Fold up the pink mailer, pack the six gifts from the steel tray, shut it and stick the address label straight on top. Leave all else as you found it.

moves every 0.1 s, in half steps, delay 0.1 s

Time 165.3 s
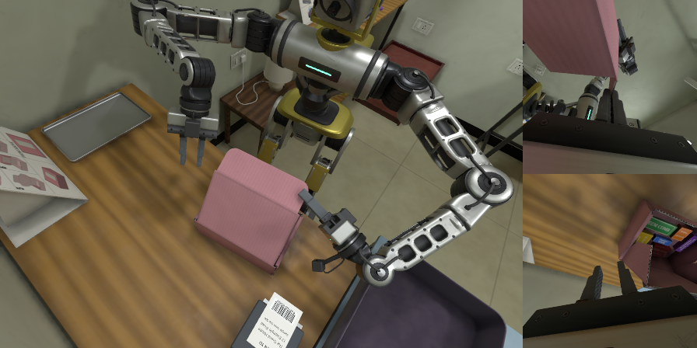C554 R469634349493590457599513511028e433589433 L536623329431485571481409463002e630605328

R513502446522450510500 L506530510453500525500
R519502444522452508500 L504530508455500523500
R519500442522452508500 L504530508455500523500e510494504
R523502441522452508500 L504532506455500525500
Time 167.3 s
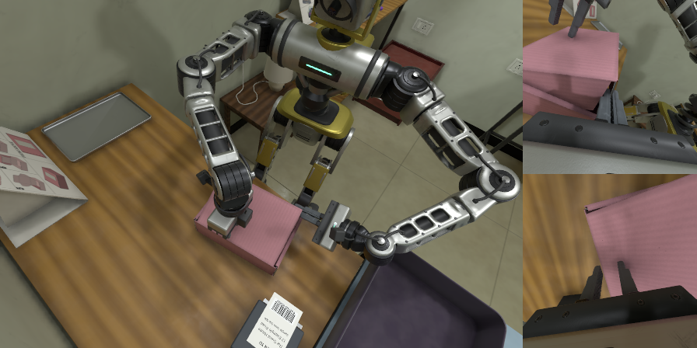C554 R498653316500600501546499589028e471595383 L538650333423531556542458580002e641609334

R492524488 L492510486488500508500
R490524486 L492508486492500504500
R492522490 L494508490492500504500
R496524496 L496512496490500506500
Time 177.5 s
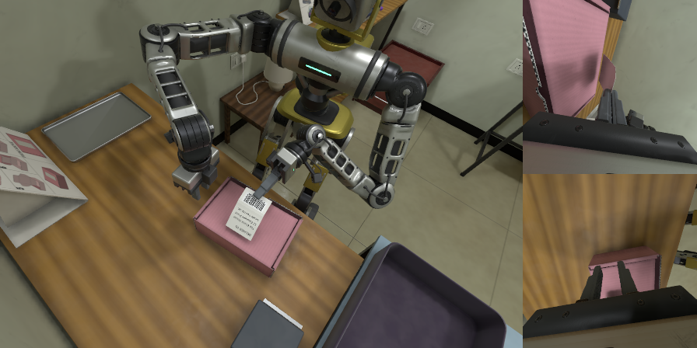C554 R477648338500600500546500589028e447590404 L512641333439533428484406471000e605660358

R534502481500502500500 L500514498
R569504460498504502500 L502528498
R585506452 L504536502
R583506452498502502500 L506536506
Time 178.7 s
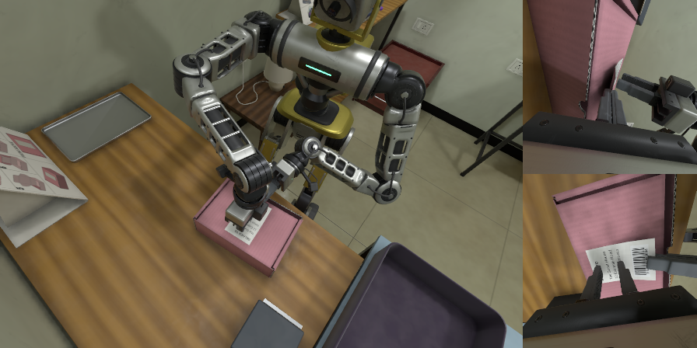C554 R506656322498600498549502587028e469595384 L514656336439533428483406471000e614663364

R500516500
R500512500
R500514500
R500518500
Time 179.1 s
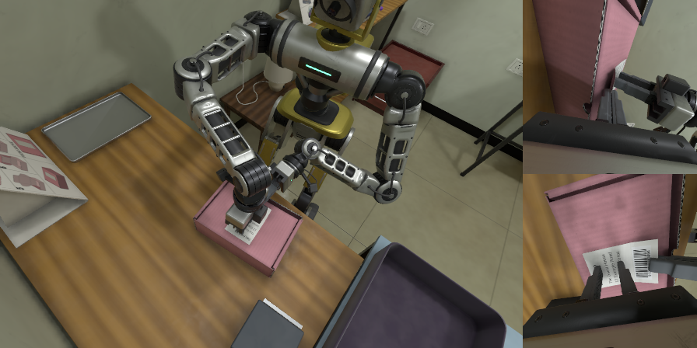C554 R506659322498600498549502587028e469597384 L514657336439534428483406470000e614663364

hold
hold
L500500500500500500500
hold
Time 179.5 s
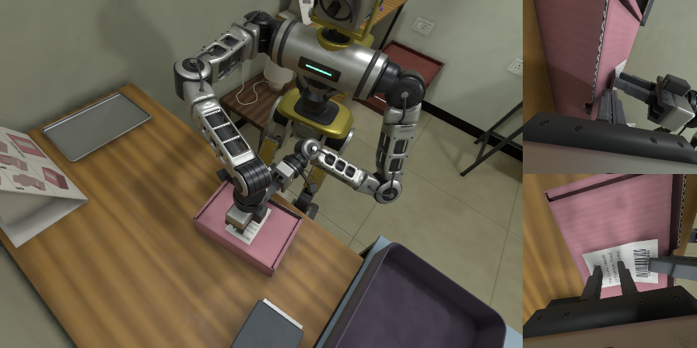C554 R506659322498600498549503587028e469597384 L514657336439534428483406470000e614663364

hold
hold
L500502498500500500500
hold
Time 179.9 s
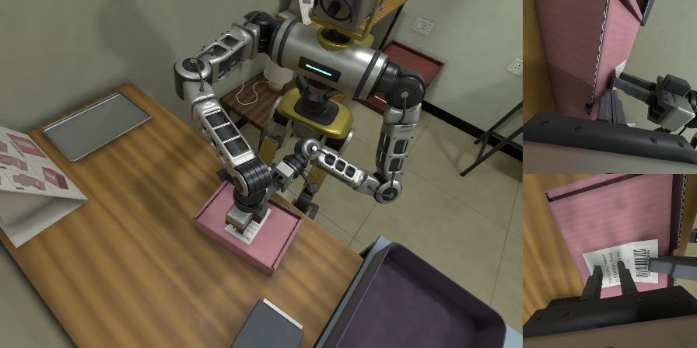C554 R506659322498600498549503587028e469597384 L514657336439534428483406470000e614663364

hold
hold
L500500498500500500514
L500500498500500500509
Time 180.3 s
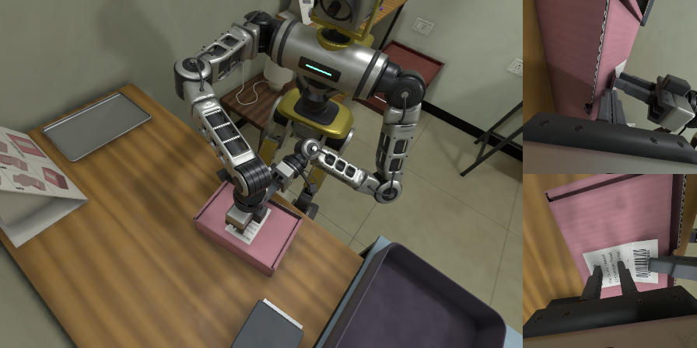C554 R506659322498600498549503587028e469597384 L514657336439534428483406470000e614663364

hold
hold
R500516500 L502504504
R500510500 L512496512500500500500
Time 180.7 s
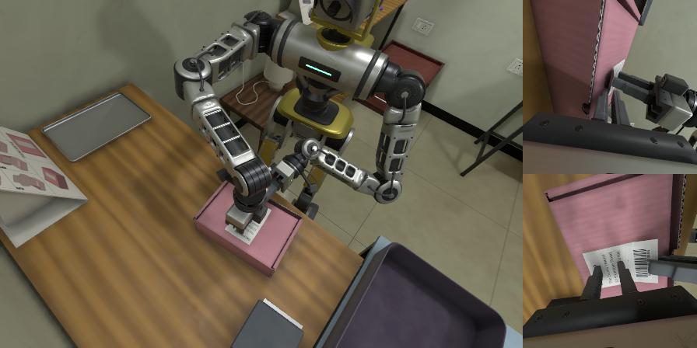C554 R506659322498600498549503587028e469597384 L514656335439533428484406471008e614663364

R500502500 L521490524
R500494500 L525484527
R502484502 L529484525500502500500
R508478512 L540486511500514500500
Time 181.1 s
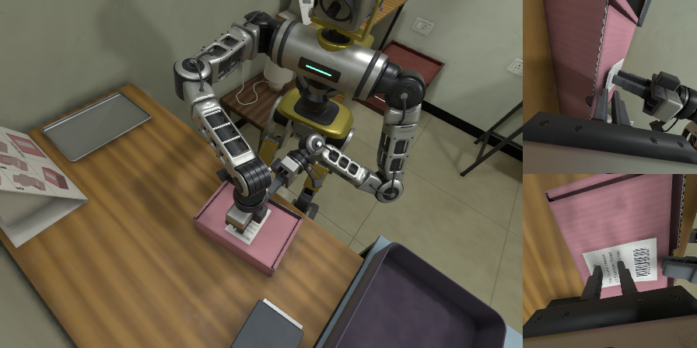C554 R506659322498600498549502587028e469597384 L517655339439533428484406471008e617663366

R515480524 L552490495500528500500
R519490534 L556490487500536500500
R519504536 L552490487500534500500
R515516526 L532494491500524500500
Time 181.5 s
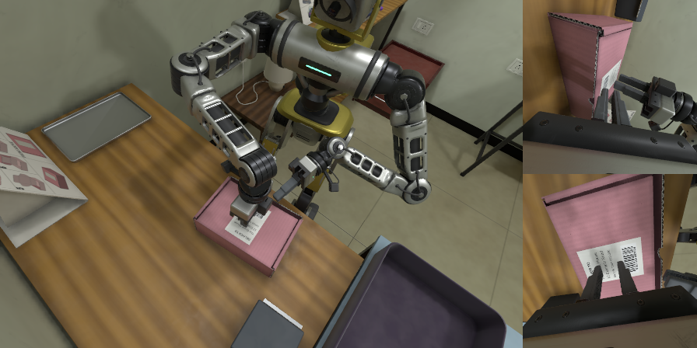C554 R509655326498600498549503587028e467594385 L528652340428533440479406474008e636653360

R508520514 L512498496
R502514506
hold
R500500500
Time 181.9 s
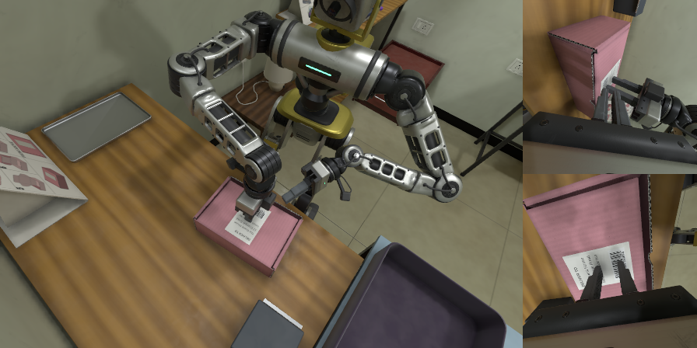C554 R511658330498600498549503587028e465595386 L532651339421533448476406476008e645644357

hold
R500496500 L500502500500500500532
R500486500
R498470500
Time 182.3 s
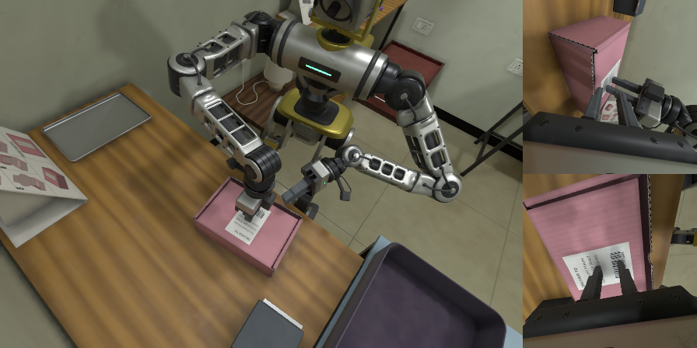C554 R511658330498600498549503587028e465595386 L532651339421533448476406476039e645644357

R490442506
R478424516
R453438533
R427464548
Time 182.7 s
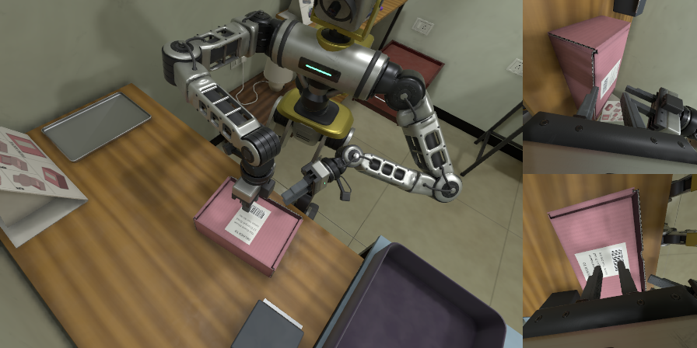C554 R508645333498600498549503587028e463590388 L532651339421533448476406476040e645644357

R415478556
R415482556
R415482556
R417484554
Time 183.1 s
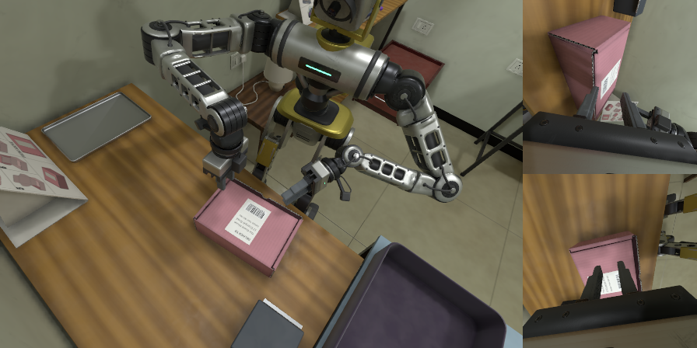C554 R490640344498600498549503587028e449587401 L532651339421533448476406476040e645644357

R427486548
R443488537
R468494521
R490498506
